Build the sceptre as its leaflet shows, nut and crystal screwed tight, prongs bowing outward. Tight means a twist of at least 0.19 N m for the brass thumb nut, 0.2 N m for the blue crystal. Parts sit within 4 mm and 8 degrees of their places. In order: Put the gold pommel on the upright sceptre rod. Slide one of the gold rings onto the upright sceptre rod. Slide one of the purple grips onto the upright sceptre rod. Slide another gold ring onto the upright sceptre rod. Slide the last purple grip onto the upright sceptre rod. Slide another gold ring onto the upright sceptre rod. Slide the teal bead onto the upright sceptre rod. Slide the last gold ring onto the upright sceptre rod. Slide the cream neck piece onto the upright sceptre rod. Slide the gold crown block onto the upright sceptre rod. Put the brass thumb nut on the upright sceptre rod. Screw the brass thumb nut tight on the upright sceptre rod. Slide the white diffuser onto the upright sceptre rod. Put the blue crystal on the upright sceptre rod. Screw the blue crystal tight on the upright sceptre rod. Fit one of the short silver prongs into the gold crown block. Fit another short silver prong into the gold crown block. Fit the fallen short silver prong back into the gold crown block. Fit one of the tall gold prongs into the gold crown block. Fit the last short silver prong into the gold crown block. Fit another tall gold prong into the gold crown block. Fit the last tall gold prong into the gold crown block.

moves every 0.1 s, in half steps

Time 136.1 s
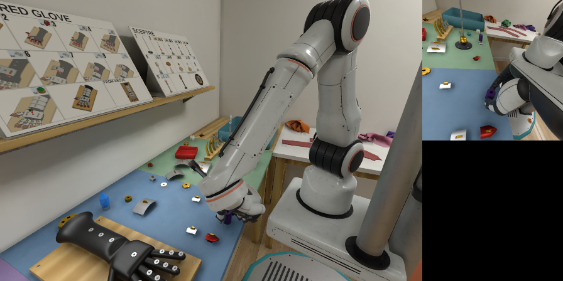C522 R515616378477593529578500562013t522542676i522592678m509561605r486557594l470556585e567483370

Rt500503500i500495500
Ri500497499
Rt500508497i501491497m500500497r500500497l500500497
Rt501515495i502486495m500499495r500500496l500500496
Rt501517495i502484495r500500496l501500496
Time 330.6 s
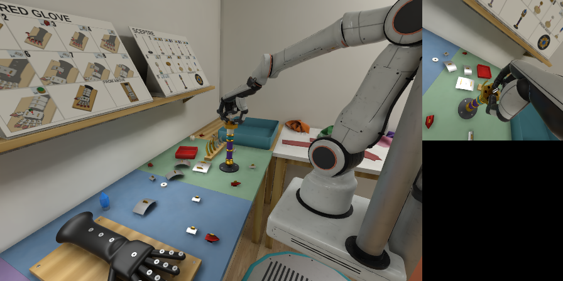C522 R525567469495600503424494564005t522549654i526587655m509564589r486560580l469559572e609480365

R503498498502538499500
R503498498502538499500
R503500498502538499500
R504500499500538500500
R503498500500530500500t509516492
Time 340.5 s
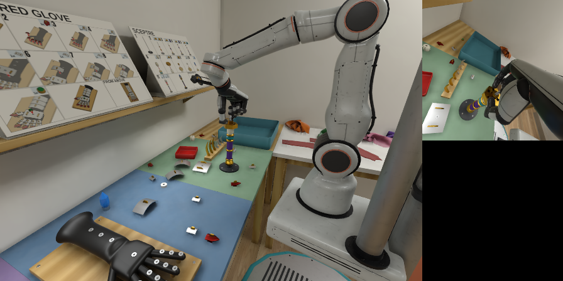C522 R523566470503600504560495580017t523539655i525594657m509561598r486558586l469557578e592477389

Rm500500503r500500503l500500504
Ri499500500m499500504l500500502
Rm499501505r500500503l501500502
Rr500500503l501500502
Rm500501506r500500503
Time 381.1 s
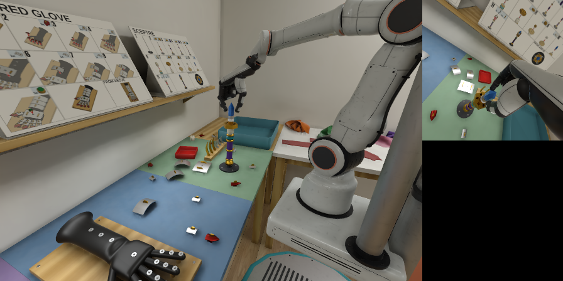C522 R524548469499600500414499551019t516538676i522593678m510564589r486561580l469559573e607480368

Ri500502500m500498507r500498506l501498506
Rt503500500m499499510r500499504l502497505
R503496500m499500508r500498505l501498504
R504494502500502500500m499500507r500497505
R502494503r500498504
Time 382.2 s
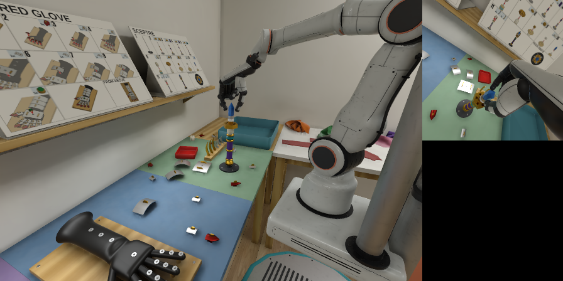C522 R524547469500600501412499547019t521538676i522595678m509561605r486557594l469555585e606479368

R500500500500446500500
R501498502498452501500
R501498502498476501500
hold
hold
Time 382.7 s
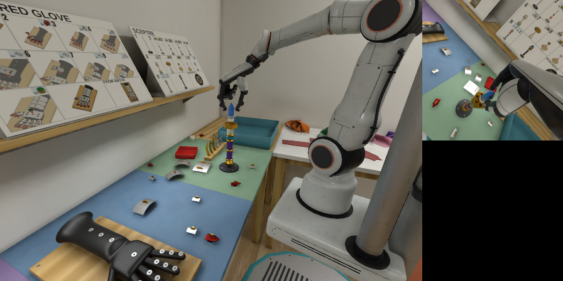C522 R524547469499600501402499519019t521538676i522595678m509561605r486557594l469555585e602478375

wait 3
R503500500
hold
hold
R500500500
hold
hold
R502502499t500503500i499496500
R502504499
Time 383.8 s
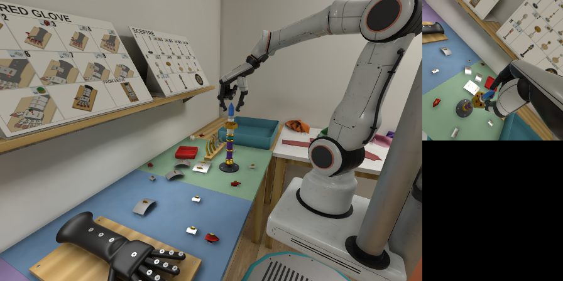C522 R525548469499600501402499519018t521538676i522595678m509561605r486557594l469555585e602478375

R500504500t500503501
Rt500503501i500495500
Rt500503500
Rt500505500i501495500
Rt500501500i500499500
Rt501510497i502489497m500500499r500500498l501500499
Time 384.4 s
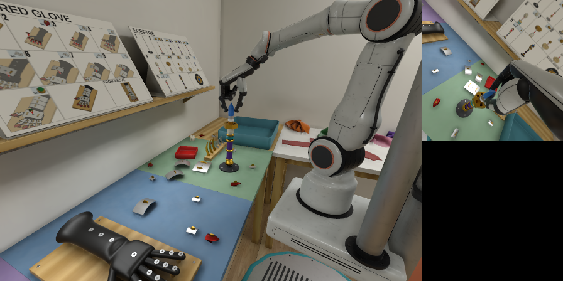C522 R524548469499600501402499519012t521543677i522590679m509562605r486557594l470555585e602478375

Rt502521493i503479493m500500496r500500496l501501496
Rt503530490i505470489m500500495r500500496
Rm500500495r500500496l501501496
Rm500500495r500500496l501501497
R502498499m500500496r500500496l501501497
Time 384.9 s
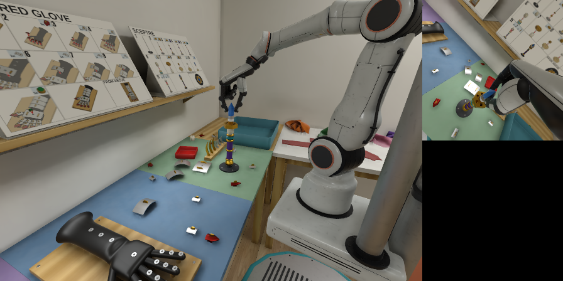C522 R524548469499600501402499519009t522545676i522588678m509562598r486557587l470557579e602478375

Rm500500496r500501496l500501497
Rm500500496r500501496l500500497
Rm500500496r499501496l500501497
Rm500500496r499501496l500501497
Rm500501496l500501497
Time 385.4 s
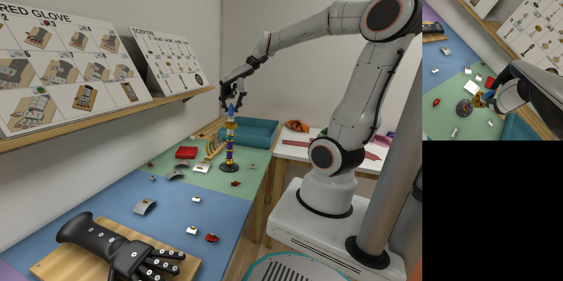C522 R524548469499600501402499519009t522545676i522588678m509562592r486558581l469559574e602478375

hold
R502498499500502500500m500502498r500502499l500501499
R502498499500516500500
R502498499500534500500
R502498499500544500500r499502499
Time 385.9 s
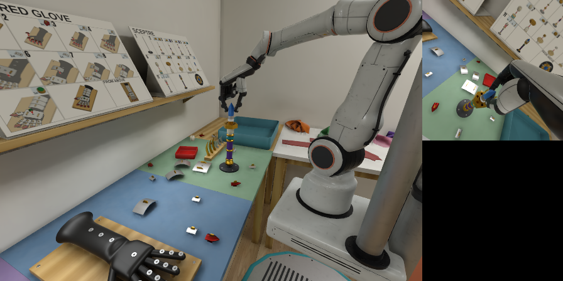C522 R524548469499600500406499535010t518545676i523588678m509564589r486560580l469560573e604478372

R500498500500544500500
R501498502502530499500t509528490
R502498503503512500500
Rt512529490
hold
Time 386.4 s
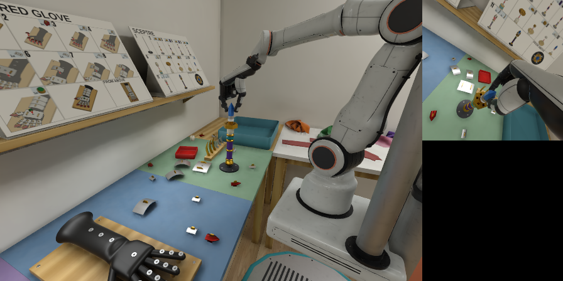C522 R524548469499600500414499551009t515545676i524587678m509564589r485561580l469560572e607480367

R501500502500500500500t513529490
hold
Rt514529490
hold
R500500500500500500500t515529490
hold
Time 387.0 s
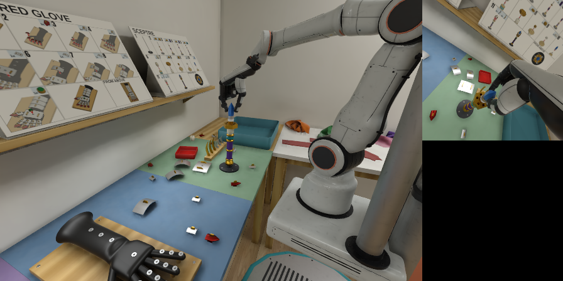C522 R524548469499600500413499550010t516545676i524587678m509564589r485561580l469560572e607480368

hold
Rt516530490i503473490
hold
Rt509515496i501486496
Rt499500500i501500500
Rt500499500i500501500
Rt500499500i500502500
Rt501499500i499502500
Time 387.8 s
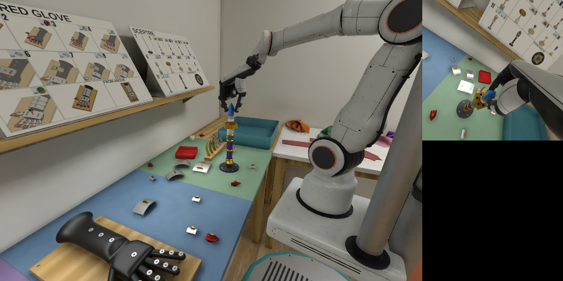C522 R524548469499600500414499550013t515542676i524590678m509564589r485561580l469560572e607480368

Rt501498500i500502500
Rt503495500i499505500m500498506r500497504l501497503
Rt505495500i499504500m500497510r501495505l500498504
Rt504497500i498503500m500497511r500499507l501497508
Rm499500507r500499505l501499505
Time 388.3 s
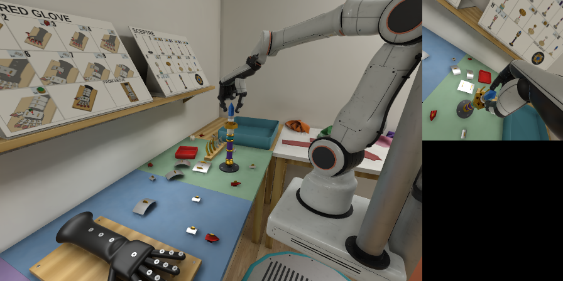C522 R524549469499600500414499550019t520537676i522595678m509561600r486558586l469556579e607480368

Rt501501501m499501506
Rm500500503r500500503l500500502
R503496500t501501500m500500503r500500503l500500502
R503494500502502499500m500500502r500500503l500500502
R503494500r500500503l501500502
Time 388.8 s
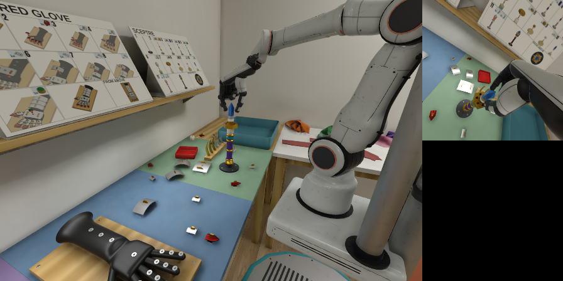C522 R524548469499600501414499551018t521538676i522595678m509561605r486557591l469556582e607480367

Rm500501501r500500503l501500502
R501498502
Rl501499501
Rr500500501
R502500499499488498500
R500500500499464498500
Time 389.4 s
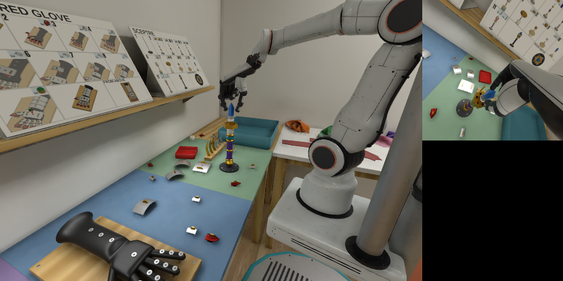C522 R525548469500600501411500545019t521538676i522595678m509562605r486557594l470555584e607479368

R500498503500448500500
R500498503500452503500
R501498502498474501500
hold
R502500499
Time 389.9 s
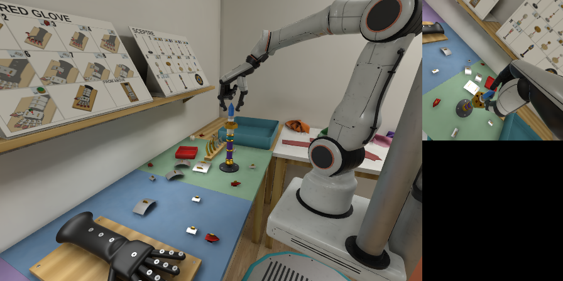C522 R525547469499600501402499519019t521538676i522595678m509562605r486557594l470555584e602478375

hold
Rt501504500i500495500
R500504500i500494500
Rt500504500i500494500
Rt500504500i500494500
R503500500500498500500i500499499
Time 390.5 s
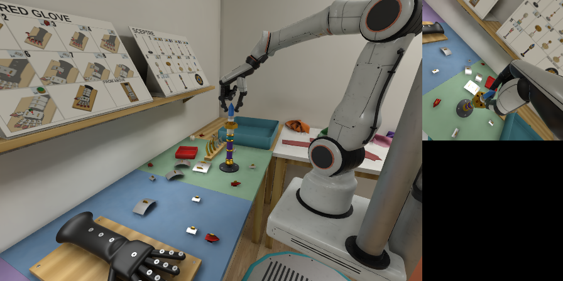C522 R524548469500600500402499519012t521542677i522590679m509562605r486557594l470555584e602478375

Rt500507498i501490497m500500499r500500499l500500499
R500502500500500500500t501517495i503479493m500500496r500500496l500501497
R500500500t502527491i505469489l501500496
Rt503527491m500500495r500500496l501501496
Rt503528490m500500495r500500496l501501496
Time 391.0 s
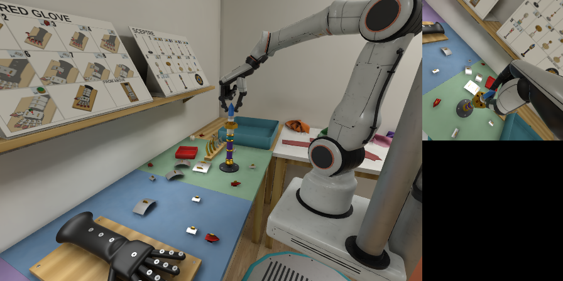C522 R524548469500600500402499519009t522544676i522587678m509562601r486557590l470556581e601478375

Rr500500496
R502498499500508500500i505471489m500500496r500501496l500501497
R502498499500526500500m500500496r500501496l500501497
R503500500500540500500
R503498500500544500500m500500496r500501496l500501497
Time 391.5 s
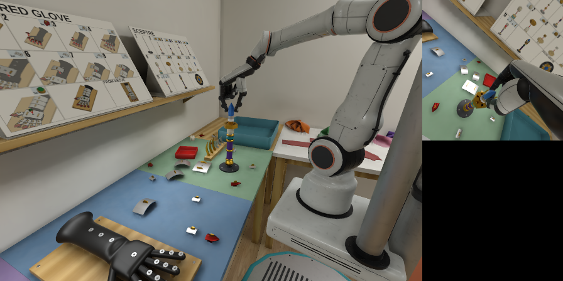C522 R524548469499600500406499535009t518544676i522587678m509563595r486558584l470558575e604478371

R503498500503540500500t507528491m500500496l500501497
R504498502503522500500
Rt512528491m500501497r499502498l500501499
R504498505502502499500
hold
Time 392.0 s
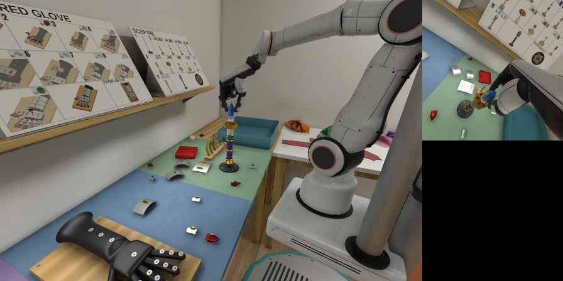C522 R524548469499600500414499550009t515545676i522587678m510564590r486560580l469559573e607480367

hold
R501500502500500500500t513528491r500502499
hold
hold
Rt514529491i504473490
R500500500500500500500
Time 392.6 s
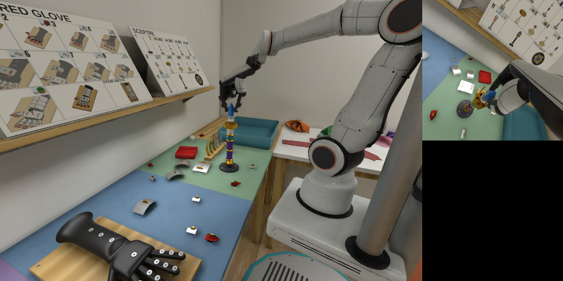C522 R524548469499600500413499550010t515544676i522587678m510564589r486561579l469560572e607479368

Rt515529491
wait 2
Rt513524493i503478493
Rt505509498i501492498
Rt500499500i500501500
Rt500499500i500501500
Rt501499500i500502500
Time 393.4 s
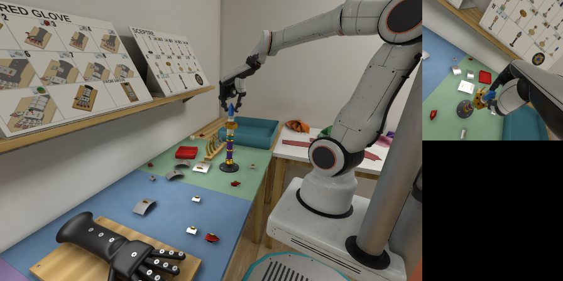C522 R524548469499600500413499549013t515542676i522589678m510564589r486561579l469560572e607479368

Rt501498500i500502500
Rt502495500i500505500m500500502r500499501l500499501
Rt504495500i499505499m500499507r500498506l501497504
Rt504497501i499504500m500499505r500498505l502496506
Rt504500500m499499509r500498509l501498507
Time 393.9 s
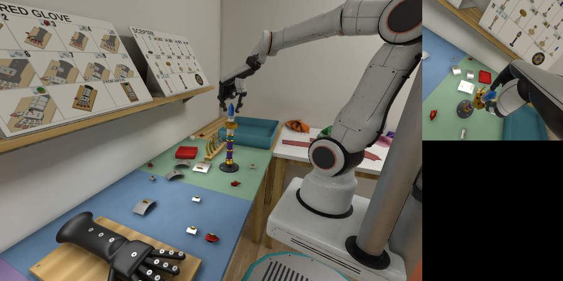C522 R524548469499600500413499550021t519537676i521595678m510563595r486559585l470556577e607479368

R501496502m499501506r500500506
R508476511t502501500m499501506r500500505l500500503
R514452525502496499500m500500503r500500503l500500502
R507440532502476499500m500500503l500500502
R494446532502454499500m500500503r500499502l501500503
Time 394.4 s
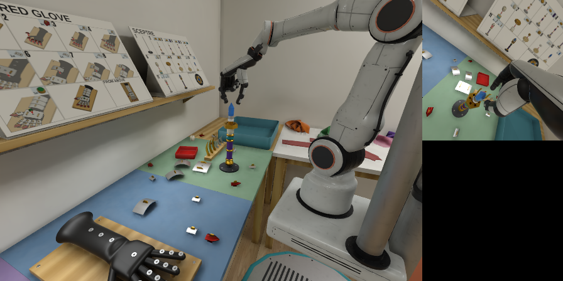C522 R525538474499600502408499539020t521538676i521596678m509562602r486558592l469556582e604479371

R482466526502442499500m500500503r500499502l501500502
R473486517502436499500
R468500511501434502500m500500502l500500501
R466508505500434503500
R464512499500434503500
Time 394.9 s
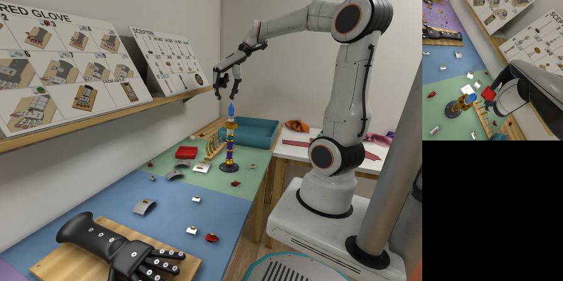C522 R518536478497600504402498479019t521538676i521595678m509562605r486557593l470556585e594477391

R462518496500434503500
R462520493498434504500
R463522490496434505500
R464524489497436502500
R467524489497438502500
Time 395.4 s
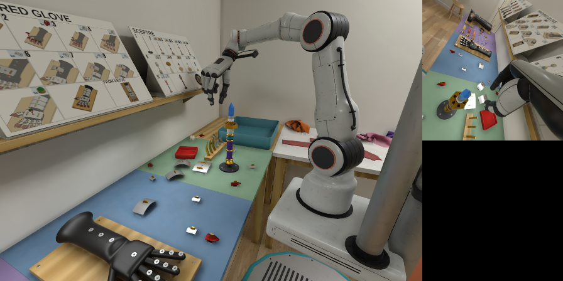C522 R507541475492600502432496427019t521538676i521595678m509562605r486557593l470556585e583481411

R470520490497448502500
R477514492497462502500
R488508494497476500500
hold
hold
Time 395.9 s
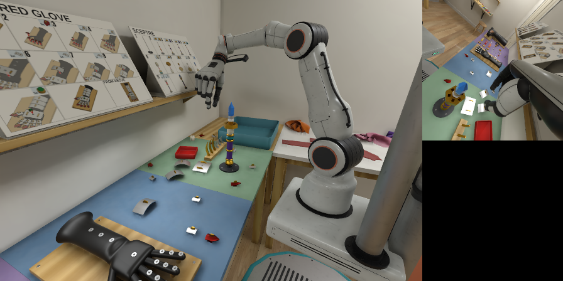C522 R503544474492600498453494412019t521538676i521595678m509562605r486557593l470556585e575486420

R502498499
hold
B500494500
B499483500
B499469500
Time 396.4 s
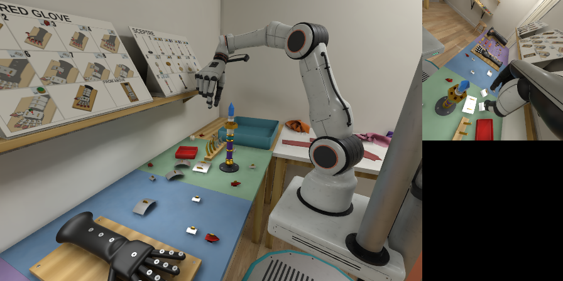C522 R506544477492600498452495412019t521538676i521595678m509562605r486557593l470556585e577486423

B499457500
B499448500
B498442500
B498438500
B498438500
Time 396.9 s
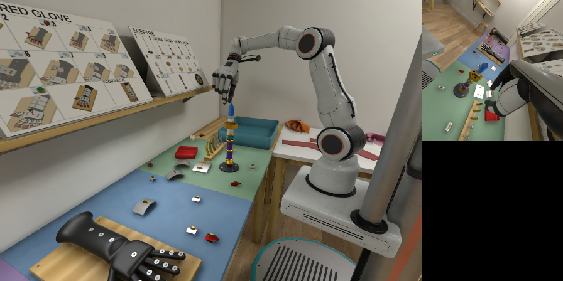C522 R525544501492600498452494412019t521538676i521595678m509562605r486557593l470556585e594486445

B499440500
B499446500
B499454500
B499464500
B499477499
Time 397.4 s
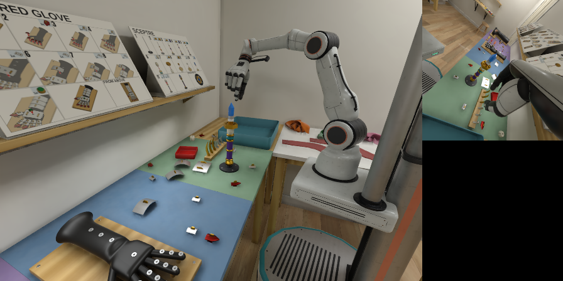C522 R541544522491600497452494412019t521538676i521595678m509562605r486557593l470556585e611486467

B499490500
hold
hold
hold
hold
R502496499
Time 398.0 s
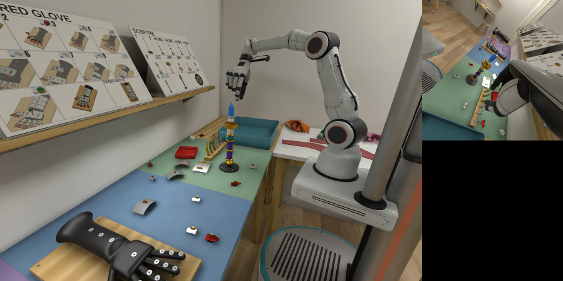C522 R541544522492600498452494412019t521538676i521595678m509562605r486557593l470556585e613486469

R502484499e500486500
R502470499e500470500
R503456498e500460500
R503448498e500460500
R502450499e500460500
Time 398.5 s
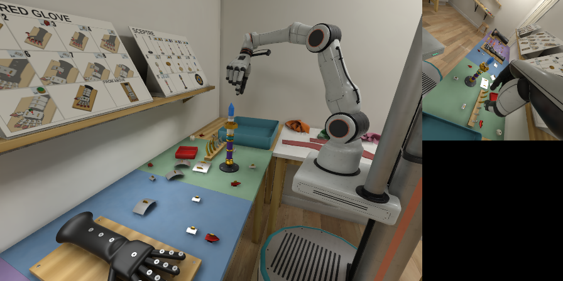C522 R541535522492600498452494412019t521538676i521595678m509562605r486557593l470556585e613479468

R502456499e500460500
R502460499e500460500
R502458499e500458500
R502458499e500458500
R502456499e500458500
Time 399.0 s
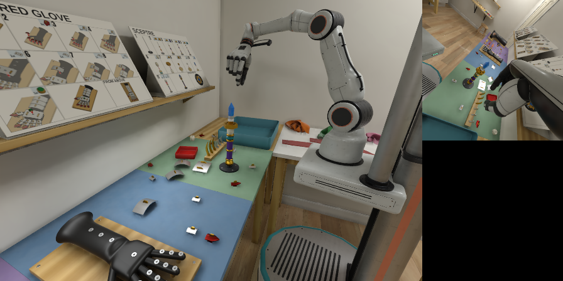C522 R541524522492600498452494412019t521538676i521595678m509562605r486557593l470556585e613468469

R503462498e500458500
R503472498e502460499
hold
hold
hold
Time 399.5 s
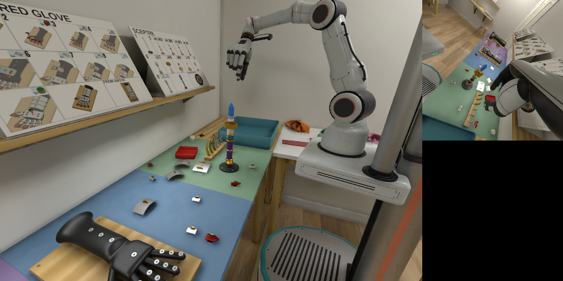C522 R541519522492600498452494412019t521538676i521595678m509562605r486557593l470556585e613460468

hold
R502496499
R500502500t500502500i500497500
R494524502t500504500i500494500
R487550502500502503500t500504500
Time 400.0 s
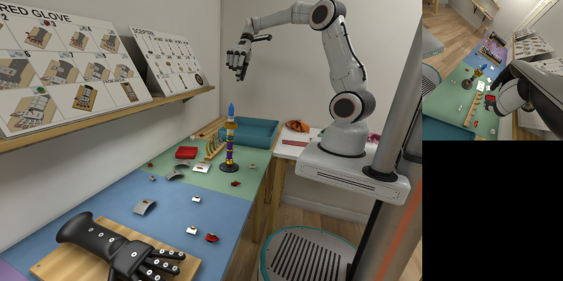C522 R541520522492600498452494412017t521540676i521593678m509562605r486557593l470556585e612461469

R479576506501502504500t500504500i500494500
R476590508501502504500t500504500i500495500
R474598509501504504500
R474596509502504506500t500501500
R474598509t500503499i501496498m500500499r500500499l501500499
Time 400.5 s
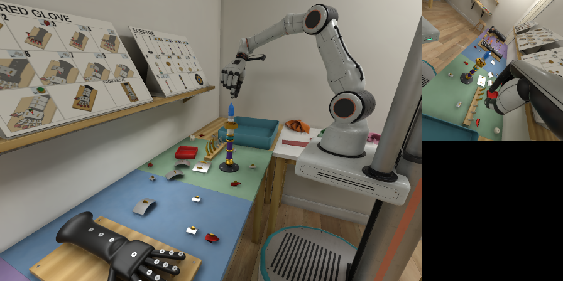C522 R533545525489599498450493414008t521545676i522586678m509562605r486557593l470556585e608464474

R474594509502502506500t500501500i500500499m500499500r500500501l501500500
R473596507502502506500t500502500i500501500
R472596509504502505500r500500501
R472596509504502505500
R470594510
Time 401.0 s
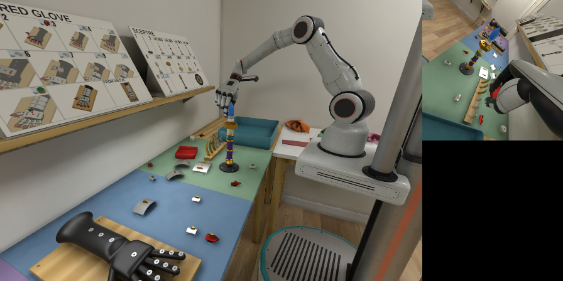C522 R525572528487599498449492414005t522547676i522586678m509562606r486557594l470556585e601472482

R467594509501498502500
R463594510502496499500
R463586510502496496500
R468574507502494496500
R478556504502496499500
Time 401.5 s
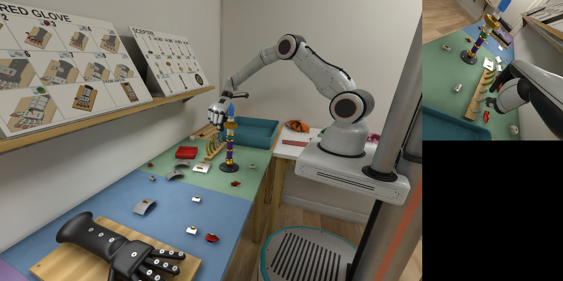C522 R516596531491600497452493413005t522547676i522586678m509562606r486557594l470556585e590488492

R490538503
R497518500501500502500
hold
hold
hold
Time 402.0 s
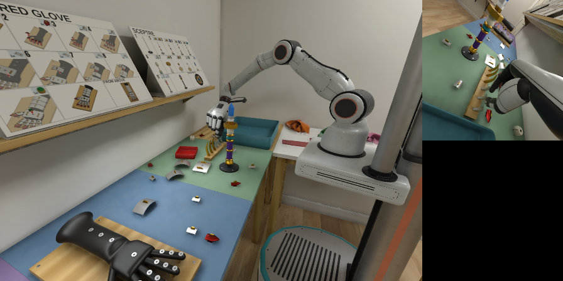C522 R514602531491600497453493412005t522547676i522586678m509562606r486557594l470556585e588491493

hold
hold
hold
R500496500
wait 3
R502514499
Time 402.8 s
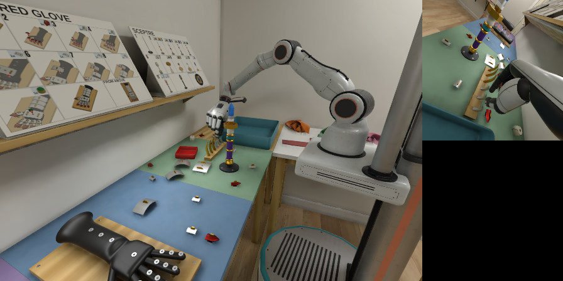C522 R514601531491600498453493412005t522547676i522586678m509562606r486557594l470556585e588491493

R500530497
R500536497502498499500
R500528497
R502514499
hold
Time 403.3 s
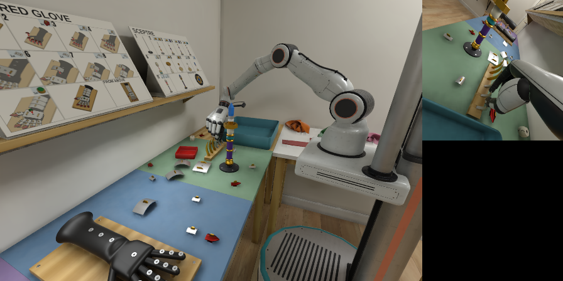C522 R514609531491600498453494412005t522547676i522586678m509562606r486557594l470556585e586495495

hold
hold
hold
Rt499504500i500496500
Rt500504500
Ri500496500
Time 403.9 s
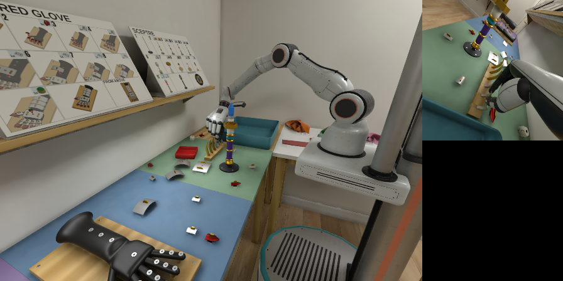C522 R514609531491600498453494412000t521551676i522582678m509561605r486557594l470556585e586495495

Rt500503500i500496500
Rt500503500i501496500
Rt500503500i501495500
Rt500500499i500499500
Rt501509497i501490496m500500498r500500497l500500498
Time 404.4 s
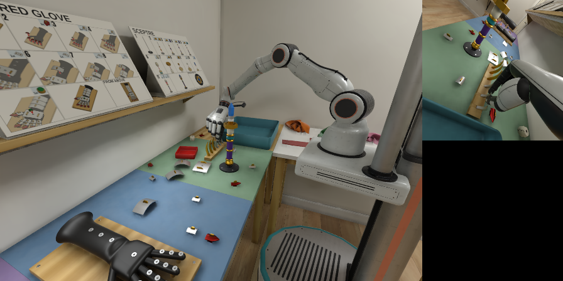C522 R514609531491600498453494412000t521552676i523579679m509561605r486557594l470556585e586495495

Rt502518493i503482492m500499495r500500496l500500496
Rt502524491i504477490r500500496l501500496
Ri504479491m500500495r500500496l501501496
Rt502522492m500500495r500500496l501501496
Rr499500496
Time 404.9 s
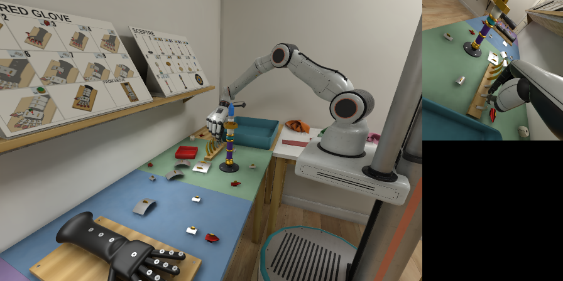C522 R514609531491600498453494412000t521554675i524577677m509561598r486557587l470557578e586495495

Rm500500496r499501496l500501497
Rm500500496r500501496l500501497
R500476497
R501448494501502502500t503522492m500500496r500501496l500501497
R506422478502510506500
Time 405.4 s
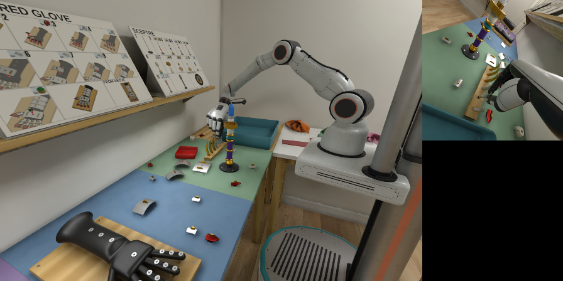C522 R514602530490599499452494413000t521554675i524577677m509561592r486558582l470558574e587492493

R513410458502518509500m500501497r499502498l500501498
R519410438503522510500
R517416425503524510500m500502498r499502499l500501499
R512422419500522507500
R506424421500520503500
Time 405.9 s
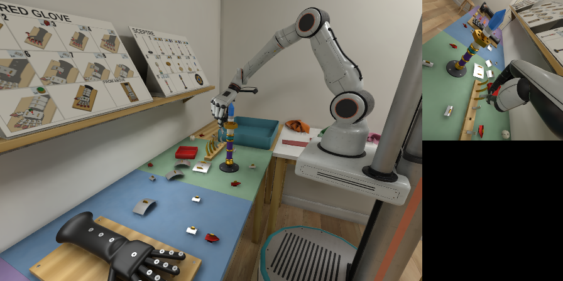C522 R517579512482598505435492424000t521554675i524577677m509563589r485560580l469560572e602466473

R502422419499518498500
R501422417499516498500
R498424420498514497500
R498424420498514497500
R497428422498512497500
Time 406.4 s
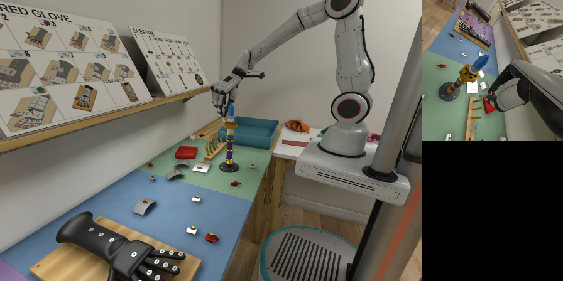C522 R516558490485599507424493436000t521554675i524577677m509564589r485560580l469560572e616454451

R501438427498510497500
R505454439496508498500
R511476454497504500500
R512492476
R506498491
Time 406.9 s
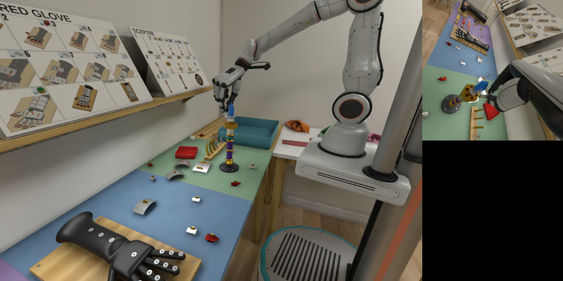C522 R518550478487599507421494440000t521554675i524577677m509564589r485560580l469560572e627451441

hold
hold
Rt504522492r500501499
R503498500
hold
